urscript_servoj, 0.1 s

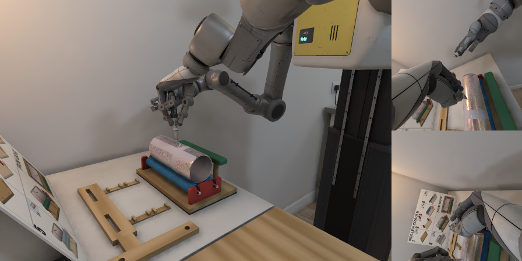R joints -8 16 -14 131 24 -50 108, 545 -162 210, 47 88 -5, 73 -42 -53, 3, tips 17 40 134, 26 59 135, 8 60 136, -11 46 60. L joints 74 42 -95 126 28 -57 73, 516 -26 187, 4 2 -100, -69 73 -2, 2, tips 17 -40 133, 26 -57 135, 6 -59 136, -11 -47 60. Torso joints 822. Base. Camera 633 617 351, -25 -93 -28, -97 26 1
servoj([-0.1380, 0.2858, -0.2437, 2.2943, 0.4187, -0.8772, 1.8768]) # right
rq_move(247) # right
set_thumb([0.017, 0.040, 0.134]) # right
set_index([0.026, 0.059, 0.135]) # right
set_middle([0.008, 0.060, 0.136]) # right
set_ring([-0.011, 0.046, 0.060]) # right
servoj([1.2830, 0.7374, -1.6647, 2.2061, 0.4837, -1.0032, 1.2703]) # left
rq_move(251) # left
set_thumb([0.017, -0.040, 0.133]) # left
set_index([0.026, -0.057, 0.135]) # left
set_middle([0.006, -0.059, 0.136]) # left
set_ring([-0.011, -0.047, 0.060]) # left
set_torso([0.822])
set_base([0.000, 0.000, 0.0000])

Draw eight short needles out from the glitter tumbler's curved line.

rq_move(255) # right
set_thumb([0.012, 0.052, 0.129]) # right
set_index([0.025, 0.056, 0.134]) # right
set_middle([0.006, 0.050, 0.131]) # right
servoj([1.2816, 0.7373, -1.6636, 2.2209, 0.4787, -1.0163, 1.2773]) # left
rq_move(255) # left
set_thumb([0.018, -0.049, 0.130]) # left
set_index([0.025, -0.053, 0.133]) # left
set_middle([0.006, -0.053, 0.133]) # left
set_base([0.000, 0.000, 0.0002])
